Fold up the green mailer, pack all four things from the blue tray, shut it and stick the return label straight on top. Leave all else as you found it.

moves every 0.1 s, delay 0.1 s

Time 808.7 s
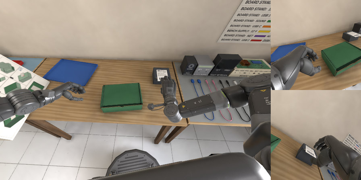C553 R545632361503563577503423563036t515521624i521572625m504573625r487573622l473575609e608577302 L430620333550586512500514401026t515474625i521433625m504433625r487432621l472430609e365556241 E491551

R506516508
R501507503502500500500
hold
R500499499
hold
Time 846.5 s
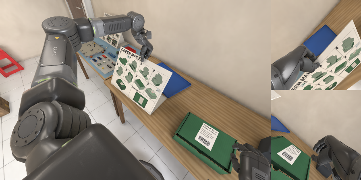C549 R592618274538576553539435565015t515532624i521562625m504562625r488563622l473565609e613592168 L514598396476596488417473452000t516460624i520447626m504449624r488452621l474452609e439541348 E542548

hold
R518495495496495502500t500497500i500503500m500503500r500503500l500503500 Lt500479491i500517493m500503499r500503498l499500500
R536490490491490504500t500491500i500509500m500509500r500509500l500509500 L499500499500500500500t500493497i500506498m500501499r500501499l499500500
R547486485488488505500t500486500i500514500m500514500r500510500l500512500 Lt500501500i499500500m500499500r500499500l500499500
R545487484488488506500t500486500i500514500m500514500r500511500l500512500 L500499499t499501500i498499500m500498500r500498500l501498500
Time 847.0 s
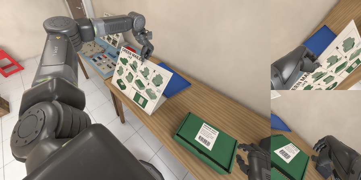C549 R601616271531581550535442573027t515526624i521568625m504568625r488569622l473571609e615575157 L514598396476596487417473452000t517462624i522447626m504449624r488452621l473452609e439541348 E542548

R541487485489488506500r500509500l500509500 L502493501t499501500i499498500m500498500r500498500l500498500
R538487487491489505500 L505486502t499502500i499498500m500497500r500497500l500497500
R533487488492491504500r500503500 L506480503t499505500i499490501m500494501r500493500l500493500
R529489489493492504500 L504477503t499510500i500492498m500488501r500487501l499483501
R525490490493493504500 L502476502t499514500i501485499m500484501r500484501l499481501
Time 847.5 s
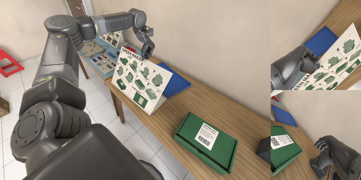C549 R619611264516591539525459588050t515514624i521579625m504579625r488579622l473582609e611558147 L516593397476596487417473452010t516466624i519440627m504443624r488446621l473446609e442539348 E542548

R524491491494493503500 L502476501t500517500i501485499m500486501r500483500l499480500
R525492492493493503500 L500475497t500514500i501485500m500486501r500483500l500485500e500489497
R527492492493492503500 L499473491t500508500r500489500l500489499e497487496
R527492493493491504500 L498473487m500494500r500493500
R519493495495493503500 L497474476i500499500
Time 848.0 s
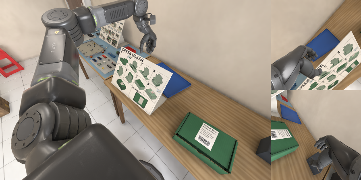C549 R632607260506595529516470594050t515514624i521579625m504579625r488579622l473582609e611557147 L516581395476596488417473452049t515486624i521421626m504422626r488422622l472420609e441534347 E542548

R508496498 L495476462l500499500
L494483465
L495492482
L498498496
hold
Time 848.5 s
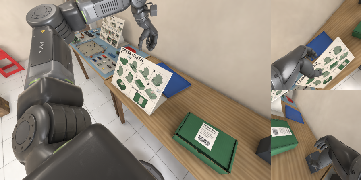C549 R635606259503596526512474596050t515514624i521579625m504579625r488579622l473582609e612558149 L514573383476596488417473451050t515486624i521420626m504421625r488420622l472418609e435533345 E542548

hold
hold
R500499499
L498499499
hold
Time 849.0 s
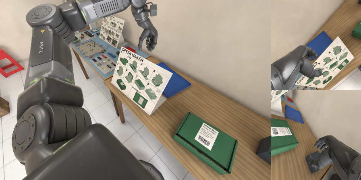C549 R635606259503596526512474596050t515514624i521579625m504579625r488579622l473582609e612558149 L514573383476596487417473452050t515486624i521420626m504421625r488420622l472418609e435533345 E542548

hold
hold
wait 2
R499499499
hold
hold
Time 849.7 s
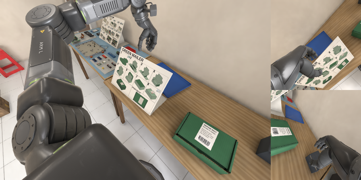C549 R635606258503596526512474596050t515514624i521579625m504579625r488579622l473582609e612558148 L514573383476596487417473452050t515486624i521420626m504421625r488420622l472418609e435533345 E542548

R500499500
hold
hold
hold
hold
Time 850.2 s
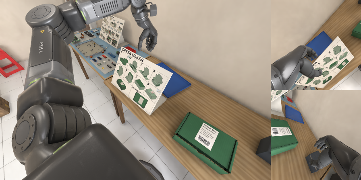C549 R635606258503596526512474596050t515514624i521579625m504579625r488579622l473582609e612558148 L514573383476596487417473452050t515486624i521420626m504421625r488420622l472418609e435533345 E542548

hold
hold
hold
hold
hold
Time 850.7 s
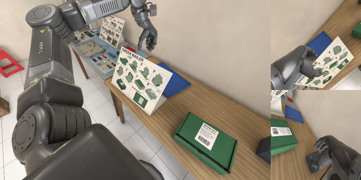C549 R635606258503596526512474596050t515514624i521579625m504579625r488579622l473582609e612558148 L514573383476596487417473452050t515486624i521420626m504421625r488420622l472418609e435533345 E542548

done
